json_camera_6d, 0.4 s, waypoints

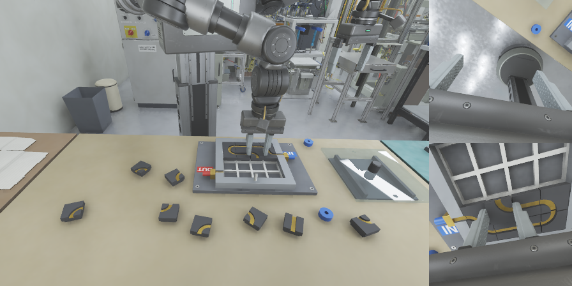R 126 22 619, -2 82 58, -100 -2 -1, 38. L 414 -237 658, -2 82 57, -94 17 -28, 110. Base. Camera 1265, 2 -82 -57
{"right": {"position": [0.126, 0.022, 0.619], "rotation": [-0.006, 0.575, -0.818, -1.000, -0.020, -0.007], "gripper": 0.038}, "left": {"position": [0.414, -0.237, 0.658], "rotation": [0.328, 0.548, -0.770, -0.945, 0.171, -0.280], "gripper": 0.110}, "base": [0.000, 0.000, 0.000]}

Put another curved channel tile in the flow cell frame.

{"right": {"position": [0.126, 0.022, 0.618], "rotation": [0.009, 0.575, -0.818, -1.000, -0.013, -0.020], "gripper": 0.053}, "left": {"position": [0.414, -0.237, 0.658], "rotation": [0.328, 0.548, -0.770, -0.945, 0.171, -0.281], "gripper": 0.110}, "base": [0.000, 0.000, 0.000]}
